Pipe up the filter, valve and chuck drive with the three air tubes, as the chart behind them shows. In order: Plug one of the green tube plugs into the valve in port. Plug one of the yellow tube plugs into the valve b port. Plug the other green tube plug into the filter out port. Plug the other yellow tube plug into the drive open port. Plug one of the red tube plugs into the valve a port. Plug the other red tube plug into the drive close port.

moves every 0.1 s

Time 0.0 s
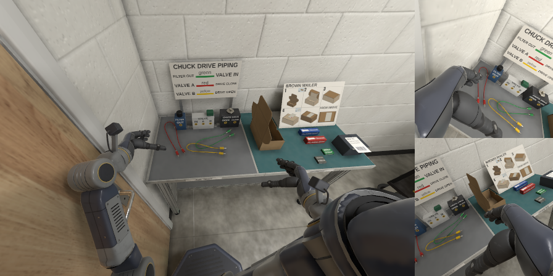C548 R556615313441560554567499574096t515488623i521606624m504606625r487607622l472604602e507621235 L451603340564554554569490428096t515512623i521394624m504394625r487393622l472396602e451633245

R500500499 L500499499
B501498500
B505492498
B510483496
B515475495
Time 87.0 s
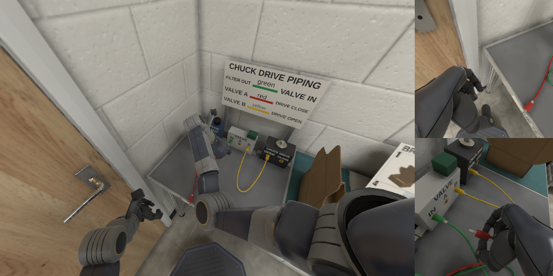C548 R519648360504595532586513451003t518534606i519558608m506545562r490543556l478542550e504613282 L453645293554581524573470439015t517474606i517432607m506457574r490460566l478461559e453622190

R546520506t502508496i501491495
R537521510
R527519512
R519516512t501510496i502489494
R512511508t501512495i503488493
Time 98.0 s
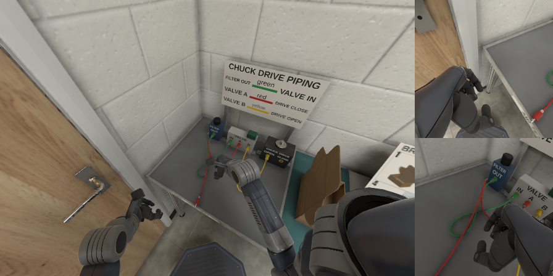C548 R508649332464593498508505600010t518529607i518565608m507543574r490540565l479539559e556634244 L453645293554581524573470439015t517474606i517432607m506457574r490460566l478461559e452622190

R490500488501481500500
R490500488500481500500
R489500487500482501500
R489500487501482501500
R490501487501481501500
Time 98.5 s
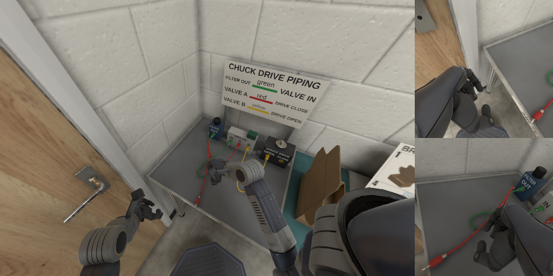C548 R502649325466593487472503596010t518529607i518565608m507543574r490540565l479539559e557634243 L453645293554581524573470439015t517474606i517432607m506457574r490460566l478461559e452622190

R490502487500481501500
R490502488500481500500
R490503488501481500500
R490503488501482501500
R490504488500482501500
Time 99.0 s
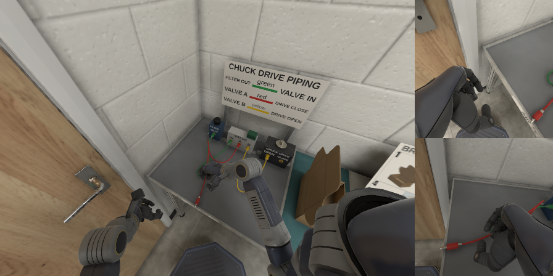C548 R497651318472593477440502580010t518529607i518565608m507543574r490540565l479539559e554634244 L453645293554581524573470439015t517474606i517432607m506457574r490460566l478461559e452622190

R490506488500481501500
R490508488500481501500
R491508489500481501500
R492510490500481501500
R492511491500482500500
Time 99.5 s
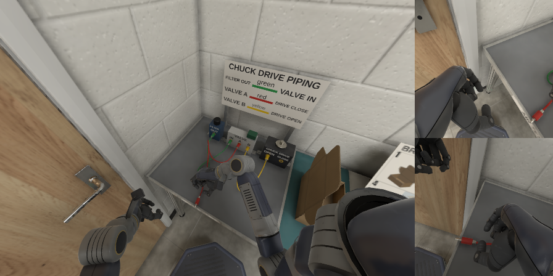C548 R492656313481593468416501554010t518529607i518565608m507543574r490540566l479539559e548635248 L453645293554581524573470439015t517474606i517432607m506457574r490460566l478461559e453622190

R493512492501482500500
R495512494501483501500
R497508496500489501500
hold
hold
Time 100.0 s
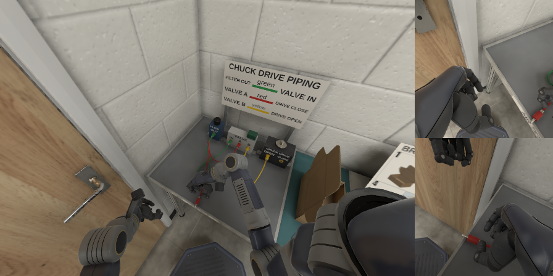C548 R490660310487593465406500535010t518529607i518565608m507543574r490540565l479539559e543635252 L453645293554581524573470439015t517474606i517432607m506457574r490460566l478461559e453622190

hold
R500508496500502500500t500497500i500503500
R499517493500503500500
R499520492
R499518494500501500500
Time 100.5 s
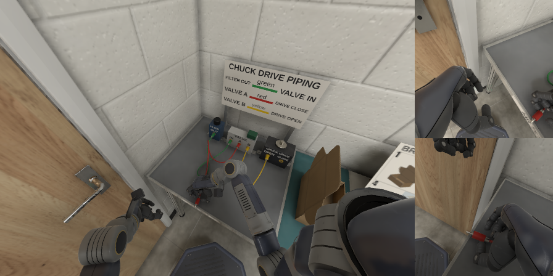C548 R490667308486593465407500538014t518526607i517568608m507543574r490540566l479539559e547635249 L453645293554581524573470439015t517474606i517432607m506457574r490460566l478461559e452622190

R499514496
R499510497
R500505498
Rt499499500
hold
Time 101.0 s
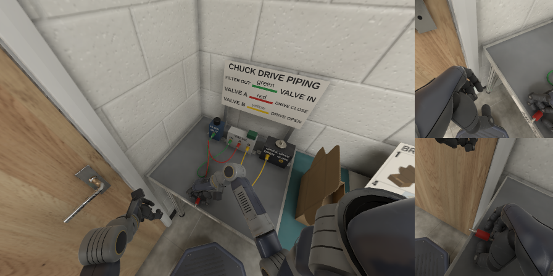C548 R489670308485593465408500538014t518526606i518567607m507543574r490540566l479539559e549635248 L453645294554581524573470439015t517474606i517432607m506457574r490460566l478461559e452622190

hold
Ri499501501
Rt499504501i500496501
hold
Rt500504501i501495501
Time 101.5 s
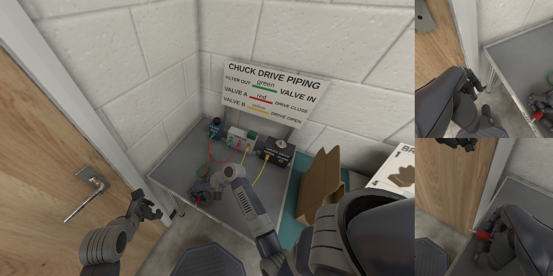C548 R489670308485593465408500538010t518529606i518564608m507543574r490540566l479539559e549635248 L453645294554581524573470439015t517474606i517432607m506457574r490460566l478461559e452622190

Rt500503500i501495500
Ri501495500
Rt499502500i500495500
Rt499503501i500496501
Rt499503501i499500501
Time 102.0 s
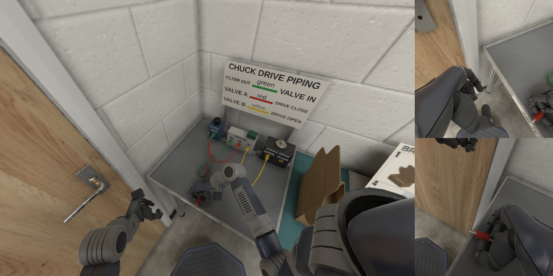C548 R489670308485593466408500538005t518531606i518559608m507543574r490540566l479539559e549635248 L453645294554581524573470439015t517474606i517432607m506457574r490460566l478461559e453622190

Rt500504499i501496498m500500499
Rt501511494i502489493m500500497r500501498l500500498
Rt502517490i504483488r500500497
Rt502517491m500500497l501500497
R501499499t502518491i504482490m500500497r500500497
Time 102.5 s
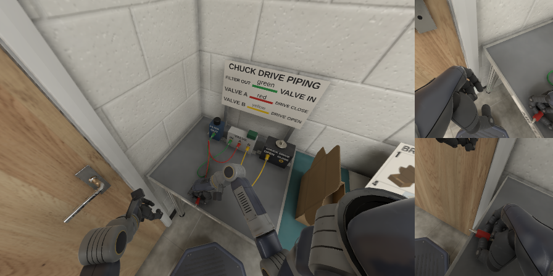C548 R489670307486593465408500538001t518534605i519557606m507543571r491540563l479539557e549635248 L453645293554581524573470439015t517474606i517432607m506457574r490460566l478461559e453622190

R501491499t501517492m500500497r500500497l501501498
R501481500t501515493i503485492m500500497l500500498
R501472500500502500500t500510495i502489494m500500497r500500497l500500498
R501467500500504500500t501507497i502492496m500500497l500500498
R501466500500509500500m500500497r500501497l500501498
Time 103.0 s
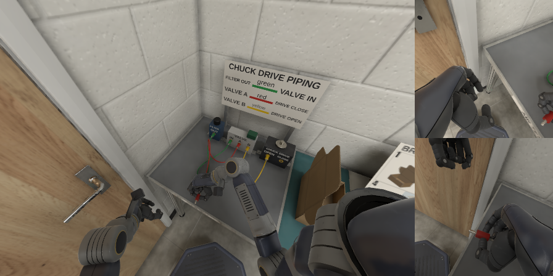C548 R489657308484593466410500543002t518534606i519558608m507544566r491540559l479540553e548635248 L453645293554581524573470439015t517474606i517432607m506457574r490460566l478461559e453622190

R502469500500515500500i502491495m500500497l500501498
R502470499500517499500r499501498
R502470500500516499500t500510495i501488493m500501498r499501499l500501499
R502470500500516500500t501512494i502487492l500501499
R502470500500516500500t501514493i503485491m500501499r500502499
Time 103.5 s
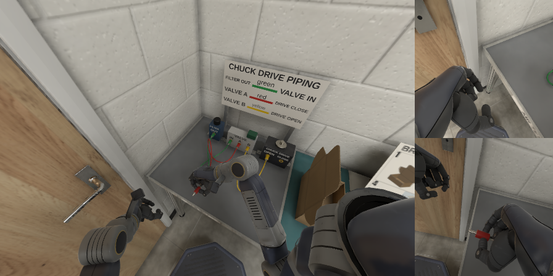C548 R490640308475593473427500569002t518534606i518558608m507544563r490541557l478541551e550635247 L453645293554581524573470439015t517474606i517432607m506457574r490460566l478461559e453622190

R502470500500516499500t502515491i504484489
R502470500501517499500t503517490i504482488
R502471500500517500500
R502475500500514500500e483501507
R501486500t502517491
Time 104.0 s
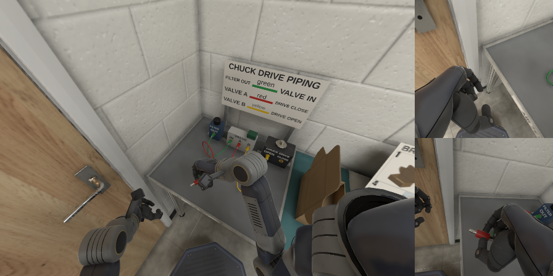C548 R491626309469593482450500586002t518534605i518557608m507545563r490543556l478542551e545635250 L453645293554581524573470439015t517474606i517432607m506457574r490460566l478461559e452622190

R500496499500502500500t501512494i503486492
Rt500508496i502490494m500501499r499501499l500501499
Rt501506497i502491495
hold
Rm500500501
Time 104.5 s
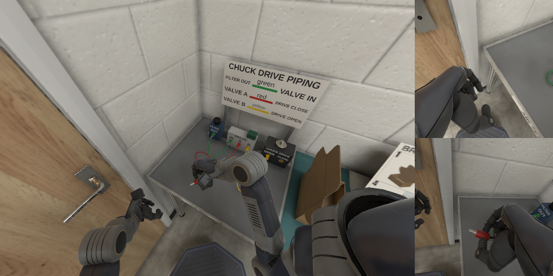C548 R491625309469593482450501587003t518534606i519558608m507546562r489543555l478543550e544635250 L453645293554581524573470439015t517474606i517432607m506457574r490460566l478461559e452622190

hold
hold
hold
hold
hold
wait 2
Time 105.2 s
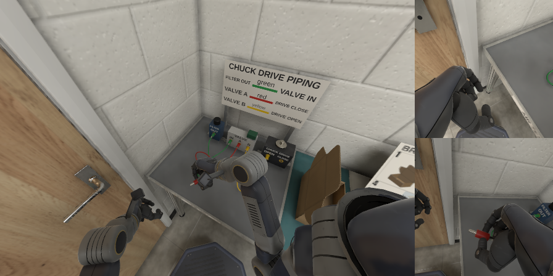C548 R491625309469593482450501587003t518534606i519558608m507546563r489543555l478543550e544635250 L453645293554581524573470439015t517474606i517432607m506457574r490460566l478461559e453622190

hold
hold
hold
hold
hold
hold
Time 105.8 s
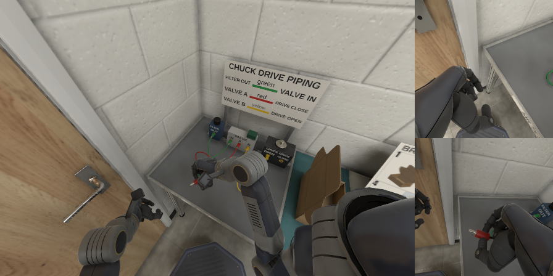C548 R491625309469593482450501587003t518534606i519558608m507546563r489543555l478543550e544635250 L453645293554581524573470439015t517474606i517432607m506457574r490460566l478461559e453622190

hold
hold
hold
hold
hold
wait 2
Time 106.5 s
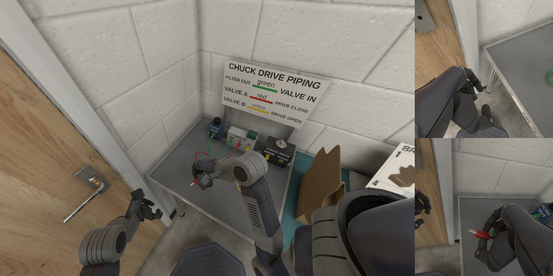C548 R491625309469593482450501587003t518534606i519558608m507546563r489543555l478543550e544635250 L453645293554581524573470439015t517474606i517432607m506457574r490460566l478461559e453622190

hold
hold
hold
hold
hold
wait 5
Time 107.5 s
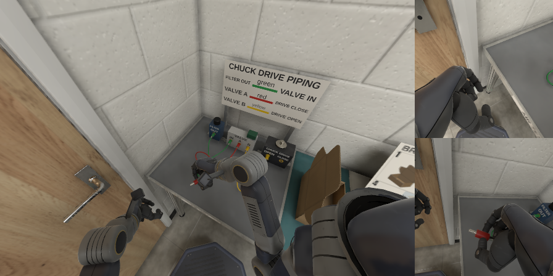C548 R491625309469593482450501587003t518534606i519558608m507546563r489543555l478543550e544635250 L453645293554581524573470439015t517474606i517432607m506457574r490460566l478461559e452622190

hold
hold
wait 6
R510498502500508499500
R520497504500516499500
R524497505500518500500
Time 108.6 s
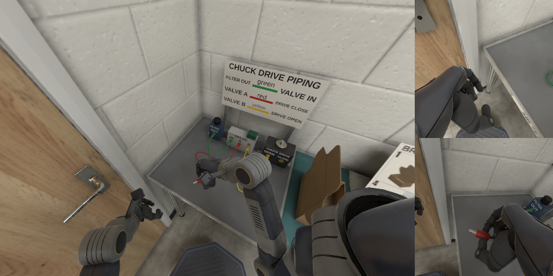C548 R495625310468594485461501592003t518534606i519558608m507546563r489543555l478543550e547635249 L453645293554581524573470439015t517474606i517432607m506457574r490460566l478461559e453622190

R524498505500519500500
R523498506500519499500
R522498506500519499500
R522499506500519499500
R523500506500519499500
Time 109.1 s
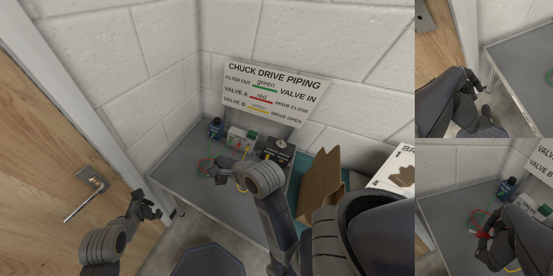C548 R508624314465594497496501600003t518534605i519558608m507546563r489543555l478543550e554634246 L453645293554581524573470439015t517474606i517432607m506457574r490460566l478461559e453622190

R523501506500519499500
R522501507500518499500
R522501508500518499500
R522503508500519499500
R521504507500519499500t501506498i502490493l500499501
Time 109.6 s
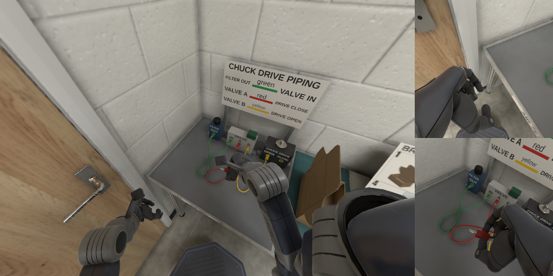C548 R520625319468594509531502595003t518534605i519558608m507546563r489543555l478543550e557634244 L453645293554581524573470439015t517474606i517432607m506457574r490460566l478461559e452622190

R521504508499519499500
R521504508499519500500
R520505508500519500500
R520506507500519499500
R521506507499519499500
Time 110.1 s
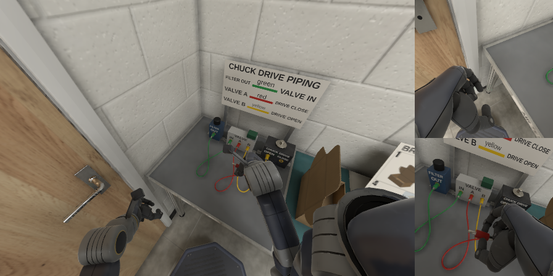C548 R532628324473594519563502577003t518534606i521557607m507546563r489543555l477542551e556634245 L453645293554581524573470439015t517474606i517432607m506457574r490460566l478461559e452622190

R521506506499519499500
R521507505500519499500
R521507504500519500500
R521507504500518500500
R521508504499518499500
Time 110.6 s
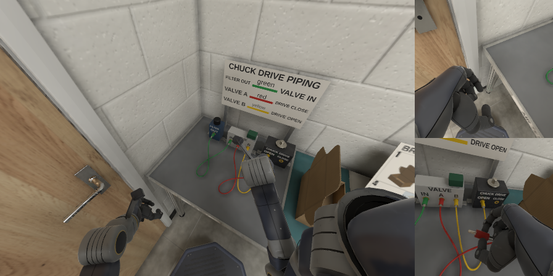C548 R544632328482595527586503550003t518533606i521557607m507546563r489544555l477542551e552635246 L453645293554581524573470439015t517474606i517432607m506457574r490460566l478461559e452622190

R521508503499519499500
R521508502500519500500
R521509502500519500500
R522509501499519500500
R521509501499519500500
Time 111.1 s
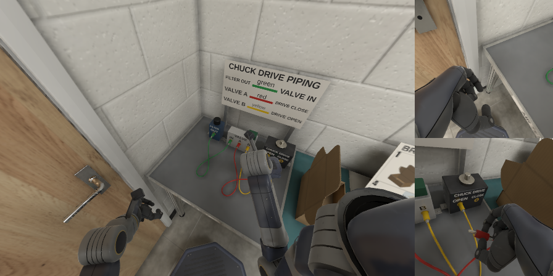C548 R556637329492595530599503516003t518533606i521557607m507546563r489543555l477542551e547635249 L453645293554581524573470439015t517474606i517432607m506457574r490460566l478461559e452622190

R521509502500519500500
R520509502500519500500
R520510502499518500500t502507497i500491495l501500500e482498511
R520511503499518500500
R519512504500519500500
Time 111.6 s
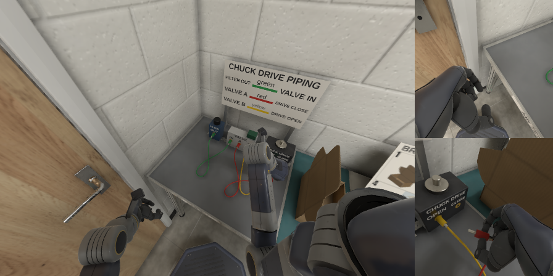C548 R568643331502595530598504480003t519533606i521557607m507546563r489544555l478542551e539634254 L453645293554581524573470439015t517474606i517432607m506457574r490460566l478461559e452622190

R519512504500519500500
R518513505500519500500
R517515506500517500500
R519520508500511500500
R521523511500505500500
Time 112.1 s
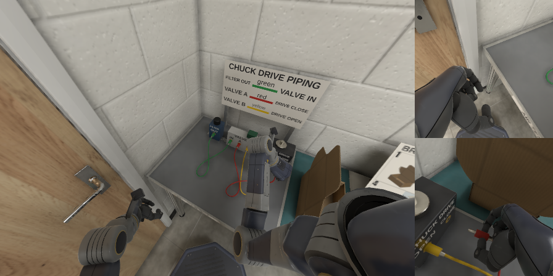C548 R579651334511596527587504451003t520533606i521557608m507546563r489544555l478542551e531632264 L453645293554581524573470439015t517474606i517432607m506457574r490460566l478461559e453622190

R518522510t501509496i500490494
R512518508t501511495i500488493
R506510504t501510495i500489494
Rt501508496i501491495
Ri502492496
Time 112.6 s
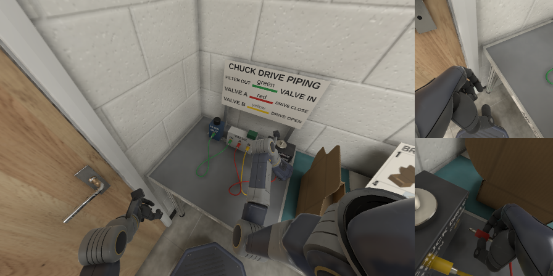C548 R584659338511596527586504450003t520533606i518557607m507546563r489544555l478542551e531632266 L453645293554581524573470439015t517474606i517432607m506457574r490460566l478461559e452622190

hold
R500499500i501491495
hold
R501499502
R504499507499500500500
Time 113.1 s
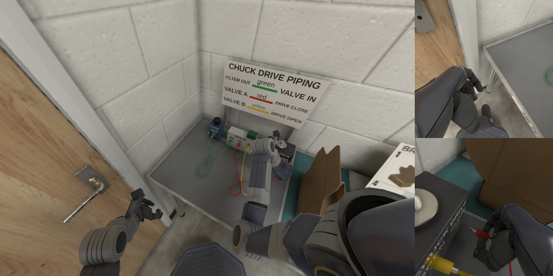C548 R584659339511596527586504450003t521534606i518558608m507546563r489544555l478542551e531631267 L453645293554581524573470439015t517474606i517432607m506457574r490460566l478461559e452622190

R506499511
R507499512t499507497
R507500511500501500500
R505500508
R503499504
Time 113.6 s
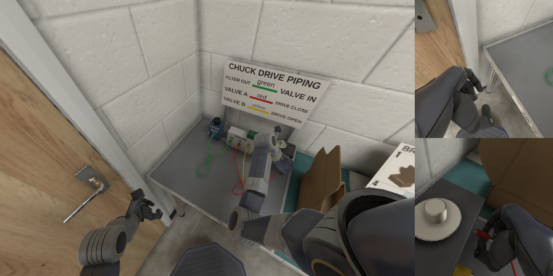C548 R588659345511596525586504449003t519534606i518558608m507546563r489544555l478542551e528629275 L453645293554581524573470439015t517474606i517432607m506457574r490460566l478461559e453622190

R502499502t500509496i502489494
Rt501511495i503487492
Rt501513494i503486491
Rt502515492i504484489
Rt503521488i505479485r500500501
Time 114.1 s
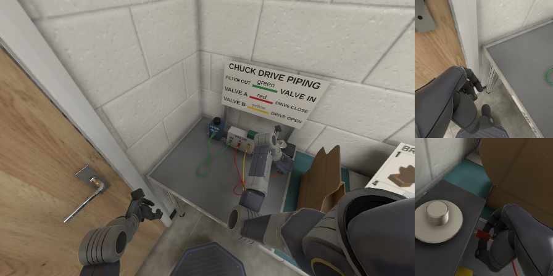C548 R588659345511596526586503449002t518534605i518558608m507546563r489544555l478542551e529628276 L453645293554581524573470439015t517474606i517432607m506457574r490460566l478461559e453622190

R501501503i505479484
R502501504t503522488i505478484
R502500504
R502499504
R502499505
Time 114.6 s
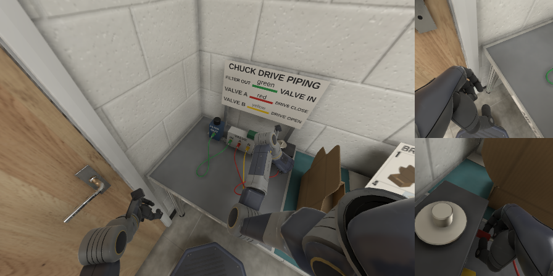C548 R589659346511596526586504449002t518535605i518557607m507546563r489543556l478542551e528628277 L453645294554581524573470439015t517474606i517432607m506457574r490460566l478461559e453622191

R503499506
R503499508
R503499509
R504499510501499500500t504522487
R505499511
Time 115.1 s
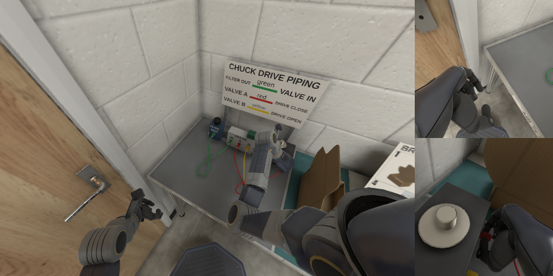C548 R590659348512596526586504448002t516535605i518558608m507546563r489543556l478542551e529627280 L453645294554581524573470438015t517474606i517432607m506457574r490460566l478461559e453622191

R504499510
hold
R503498508
hold
R503500508
R502501507
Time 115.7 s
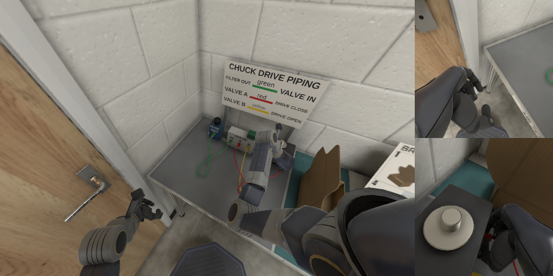C548 R590659349512596526585504448001t514535605i518558608m507546563r489543556l478542551e529627281 L453645294554581524573470439015t517474606i517432607m506457574r490460566l478461559e453622191

R500500503
R499500500
R498501498
R497501496
R498500497
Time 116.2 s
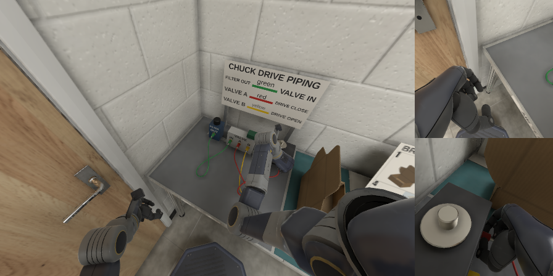C548 R589659347512596527586504449002t517535605i519558608m507546563r489543556l478542551e528628277 L453645293554581524573470439015t517474606i517432607m506457574r490460566l478461559e452622190

hold
hold
Rt501513493i502486492
R499500498t500501500i500498500
R499500499t500499500i499501500
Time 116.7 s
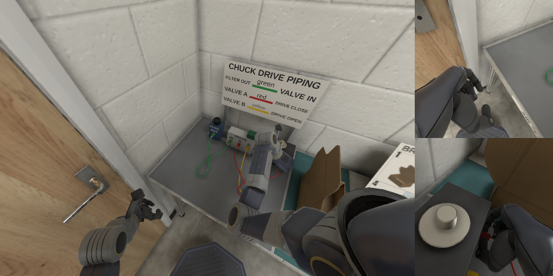C548 R589659347511596526586504449003t518534606i520559609m507546563r489543556l478542551e528628277 L453645293554581524573470439015t517474606i517432607m506457574r490460566l478461559e452622190

R500500500t500497500i498502499
R500500500t499496500i499502499
R499497499t499493500i499507499m500499502r500499502l500499501
R497487496t499492502i498509499m500498506r500498503l500498504
R494476492500499500500t500496501m500498507r500498506l501497504
